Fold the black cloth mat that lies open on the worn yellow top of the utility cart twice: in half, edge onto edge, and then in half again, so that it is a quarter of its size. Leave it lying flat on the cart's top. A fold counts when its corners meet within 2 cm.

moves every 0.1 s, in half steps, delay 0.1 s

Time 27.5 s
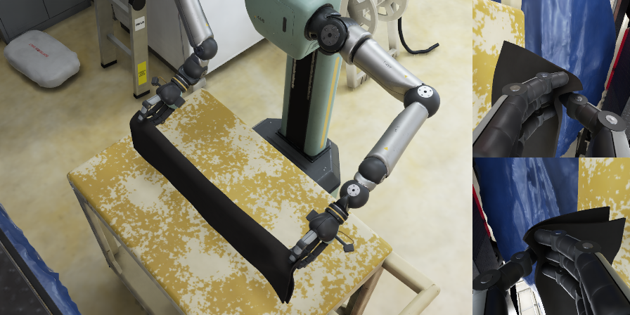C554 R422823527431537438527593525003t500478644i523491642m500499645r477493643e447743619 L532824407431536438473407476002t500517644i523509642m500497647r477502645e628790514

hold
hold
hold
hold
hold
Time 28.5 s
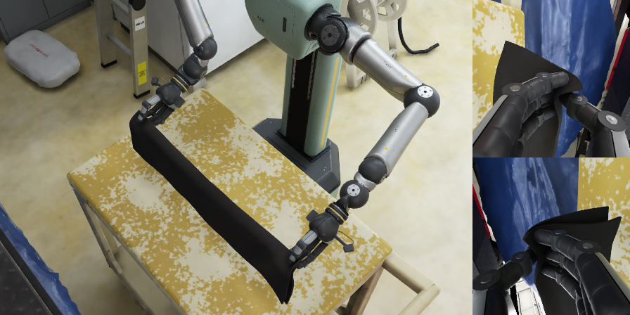C554 R422823527431537438527593525003t500478644i523491642m500499645r477493643e446743619 L532824407431536438473407476002t500517644i523509642m500497647r477502645e628790514

hold
hold
hold
hold
hold
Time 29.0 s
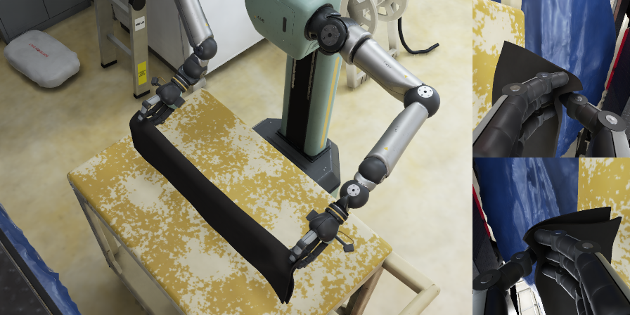C554 R422823527431537438527593525003t500478644i523491642m500499645r477493643e446743619 L532824407431536438473407476002t500517644i523509642m500497647r477502645e628790514

hold
hold
R501500504 L503498505
R506510510 L506508508
R512522516 L511520513
R520542524 L520540520
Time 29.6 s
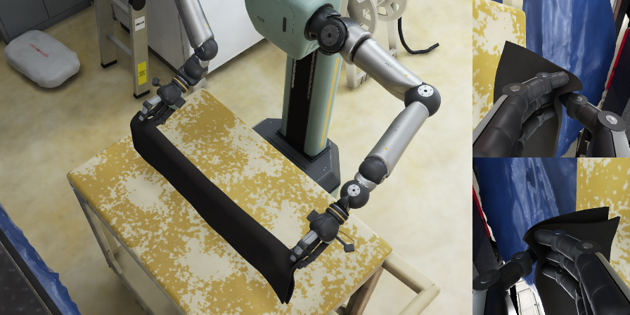C554 R423825528431537437527593525003t500478644i523491642m500499645r477493643e446744618 L533826408431537438473407476002t500517644i523509642m500497647r477502645e628789514

R529556532 L526556526
R534560536 L533562532
R537556539e520540458 L536556535
R539552541e526540457 L539550539
R541546540e530538458 L543544541
